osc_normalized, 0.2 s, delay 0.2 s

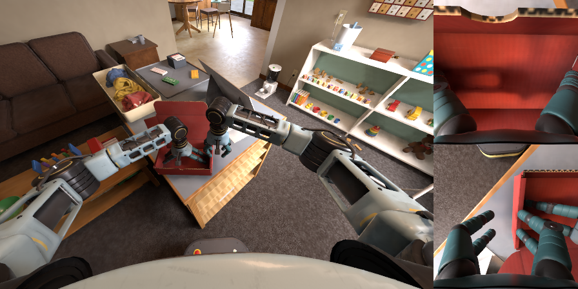R 478 -24 903, 0 3 -100, 7 100 3, 37, tips 19 -26 131, 19 27 132, -19 27 132, -19 -26 131. L 487 124 825, 0 1 -100, 7 100 1, 112, tips 19 94 114, 19 -95 112, -19 -95 113, -19 93 114. Base. Head -3 53. Camera 125 -6 1416, 61 -3 -80, -5 -100 0

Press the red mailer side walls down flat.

[0.000, 0.000, 0.000, 0.000, 0.000, 0.000, 0.35, 0.000, 0.000, 0.000, 0.000, 0.000, 0.000, 0.000, -0.006, -0.005, 0.000, 0.000, 0.000, -0.001, 0.002, -0.011, 0.000, 0.000, 0.000, -1.00, -0.001, 0.000, -0.008, 0.000, 0.000, 0.000, 0.000, 0.000, 0.000, 0.000, 0.000, 0.000, 0.000, 0.000, 0.000, 0.000, 0.000]
